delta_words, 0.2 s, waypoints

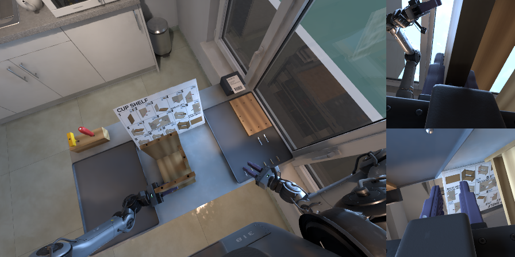R 277 859 93, -64 52 57, -71 -11 -69, 26. L -90 834 3, 92 -2 40, -40 0 92, 20. Base. Camera 960, 0 94 33, 100 0 0

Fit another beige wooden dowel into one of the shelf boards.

R right 25 down 15 near 14 tipnear 1 cw 8 tipright 3 L down 1 away 1 tipaway 0 close 20 B500500500
